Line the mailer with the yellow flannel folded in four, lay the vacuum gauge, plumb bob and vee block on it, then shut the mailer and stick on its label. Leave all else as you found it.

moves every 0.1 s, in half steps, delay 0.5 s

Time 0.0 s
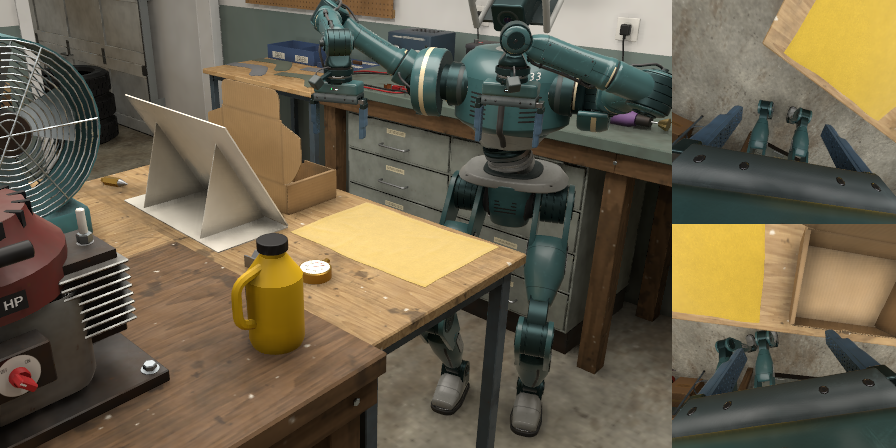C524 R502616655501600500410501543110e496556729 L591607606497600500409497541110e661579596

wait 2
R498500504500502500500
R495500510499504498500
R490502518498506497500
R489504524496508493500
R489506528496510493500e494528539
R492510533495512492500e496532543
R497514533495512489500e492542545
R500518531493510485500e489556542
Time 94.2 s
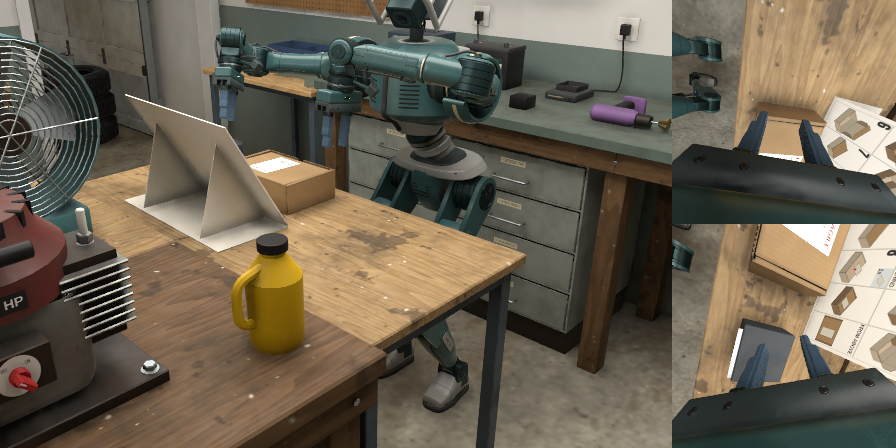C524 R425620708492593463480462410045e437597798 L498619645487598485432480430045e574576623

done
